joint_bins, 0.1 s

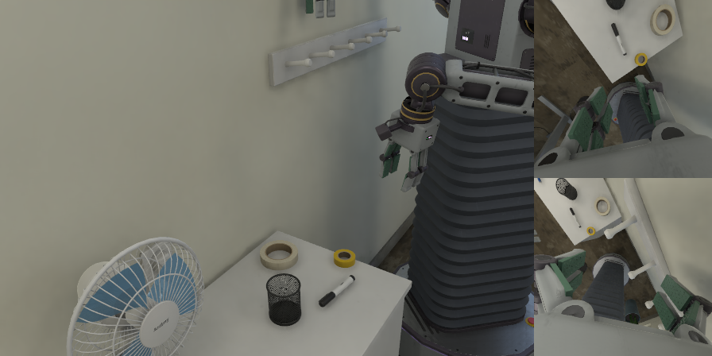R joints 139 11 -125 78 142 -85 48, 570 -11 645, 0 0 -100, 0 -100 0, 112. L joints 14 71 -13 112 82 -90 56, 490 398 345, 6 -21 -98, 49 -85 21, 50. Torso joints 490. Camera 859 1197 779, -8 -89 -45, -99 12 -7

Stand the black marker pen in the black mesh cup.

128 128 128 128 128 128 128 255 135 118 117 122 116 127 130 113 128
